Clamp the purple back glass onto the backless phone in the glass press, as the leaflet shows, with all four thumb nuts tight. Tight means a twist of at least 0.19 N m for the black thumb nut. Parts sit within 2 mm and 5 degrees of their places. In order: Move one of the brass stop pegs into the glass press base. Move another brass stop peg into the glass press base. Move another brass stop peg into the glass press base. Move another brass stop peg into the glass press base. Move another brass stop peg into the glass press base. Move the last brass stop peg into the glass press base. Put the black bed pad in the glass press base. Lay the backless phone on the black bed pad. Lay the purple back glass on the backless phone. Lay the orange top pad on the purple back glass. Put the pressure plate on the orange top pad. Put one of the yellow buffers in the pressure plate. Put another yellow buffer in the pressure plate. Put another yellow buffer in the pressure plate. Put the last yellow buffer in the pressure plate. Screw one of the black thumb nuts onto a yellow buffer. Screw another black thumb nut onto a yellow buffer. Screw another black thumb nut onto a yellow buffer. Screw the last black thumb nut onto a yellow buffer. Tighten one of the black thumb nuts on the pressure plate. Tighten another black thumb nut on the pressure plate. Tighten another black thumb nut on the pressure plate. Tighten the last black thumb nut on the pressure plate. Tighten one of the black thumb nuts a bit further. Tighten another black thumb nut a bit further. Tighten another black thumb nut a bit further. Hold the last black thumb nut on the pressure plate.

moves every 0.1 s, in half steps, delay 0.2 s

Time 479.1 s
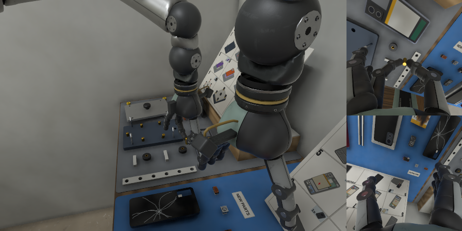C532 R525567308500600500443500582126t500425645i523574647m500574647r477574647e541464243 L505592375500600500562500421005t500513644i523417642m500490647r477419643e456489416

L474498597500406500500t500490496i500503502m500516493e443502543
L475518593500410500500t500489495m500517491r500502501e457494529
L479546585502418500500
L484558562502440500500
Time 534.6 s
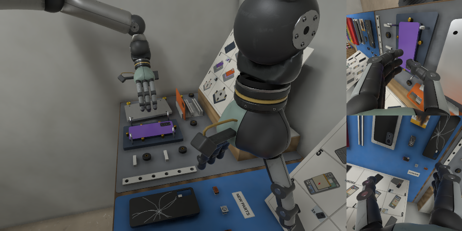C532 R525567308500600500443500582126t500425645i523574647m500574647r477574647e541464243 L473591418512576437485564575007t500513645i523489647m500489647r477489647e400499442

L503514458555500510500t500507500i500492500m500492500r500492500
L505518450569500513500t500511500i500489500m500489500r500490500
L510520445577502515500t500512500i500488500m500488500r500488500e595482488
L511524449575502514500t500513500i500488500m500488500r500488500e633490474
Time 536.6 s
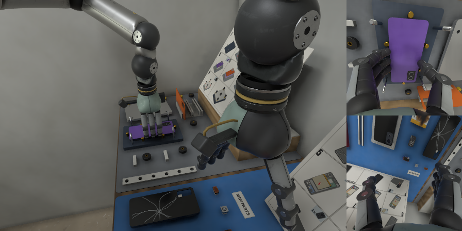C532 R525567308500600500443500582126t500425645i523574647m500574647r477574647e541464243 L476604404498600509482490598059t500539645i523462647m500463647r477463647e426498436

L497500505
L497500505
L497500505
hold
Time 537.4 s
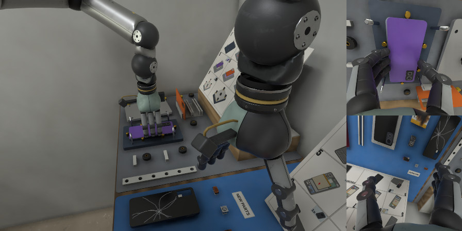C532 R525567308500600500443500582126t500425645i523574647m500574647r477574647e541464243 L476604406498600509482491598060t500539645i523461647m500461647r477461647e425498436

L498500500
L497498497r500502500
L497494495m500502500
L499490496m500502500r500501501
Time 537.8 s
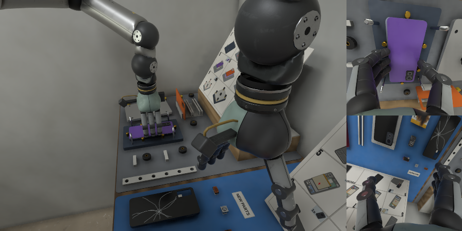C532 R525567308500600500443500582126t500425645i523574647m500574647r477574647e541464243 L476604406498600509482491598060t500539645i523462647m500461647r477462646e425498436

L499486496m500501500r500500501
L498484498500502500500i500499500m500499500
L503478507500504500500m500499500r500499500
L507472522500514502500
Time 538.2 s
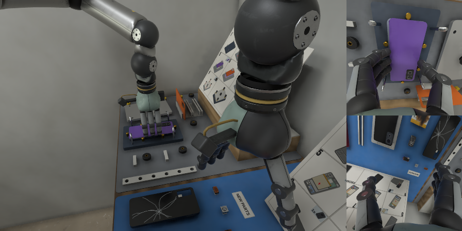C532 R525567308500600500443500582126t500425645i523574647m500574647r477574647e541464243 L476602405498600509482490598058t500539645i523463647m500463647r477463647e425497436

L521466554498544508500
L536462586497572512500e506458499
L545460602497586514500
L546458605499588514500
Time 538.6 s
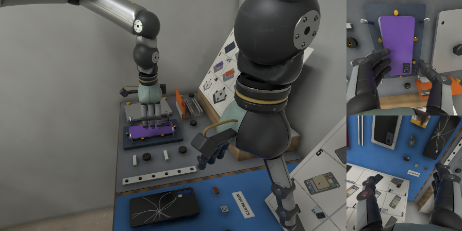C532 R525567308500600500443500582126t500425645i523574647m500574647r477574647e541464243 L478597411497600509498491600059t500539645i523462647m500463647r477462647e424493437

L548456609503590515500
L548454609505592513500
L548454607508590512500e545462473
L546454605510588510500
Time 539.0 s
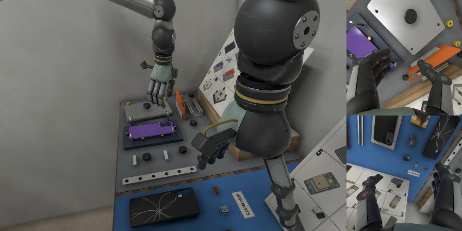C532 R526567308500600500443500582126t500425645i523574647m500574647r477574647e541463243 L489588434493599512560495580059t500539645i523462647m500463647r477462647e429485435

L538462586510572508500
L525474563509552506500
L511486533505528503500
L502494509502510500500
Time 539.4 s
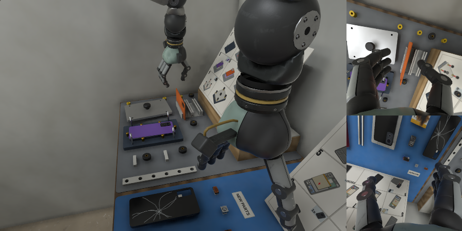C532 R526567308500600500443500582126t500425645i523574647m500574647r477574647e541464243 L499579456494598521595499530059t500539645i523462647m500463647r477462647e436477430

hold
hold
hold
hold
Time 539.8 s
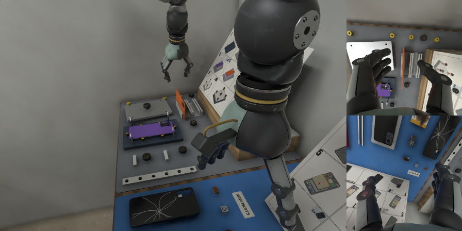C532 R525567308500600500443500582126t500425645i523574647m500574647r477574647e541464243 L501577461496597524599500517059t500539645i523462647m500463647r477462647e437477429

Lt500502500i500497501m500498500r500497501
Lt500511502i500485501m500489502r500485501
Lt500522503i500458496m500476503r500458496
Lt500531500i500447488m500470500r500447488
Lt500528498i500456486m500473498r500456486
Lt500520497i500474486m500484497r500473486
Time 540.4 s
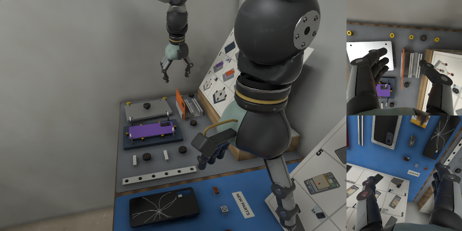C532 R525567308500600500443500582126t500425645i523574647m500574647r477574647e541464243 L501577461496597524598500517069t500544646i523455648m500457648r477455648e437477429

Lt500511497i500486490r500486490
Li500491493r500492493
Lt500501499
L498502498t500497500m500503500
